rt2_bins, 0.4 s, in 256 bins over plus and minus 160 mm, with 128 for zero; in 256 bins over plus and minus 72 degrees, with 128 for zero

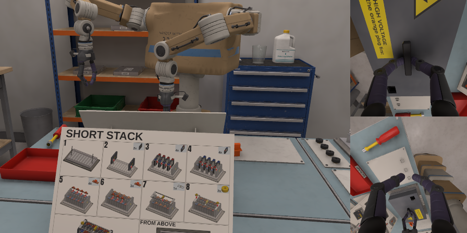R 345 -332 224, 0 0 -100, -100 0 0, 15, tips 0 -16 146, 0 15 146. L 320 50 84, -2 0 -100, 93 37 -2, 9, tips 0 11 145, 0 -14 145. Base. Camera 1397 650 537, -84 -44 -32, -46 89 1

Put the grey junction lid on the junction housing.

0 128 128 128 128 128 128 225 128 128 128 128 128 128 128 129 133 128 128 128 255 128 128 128 128 128 128 128 128 128
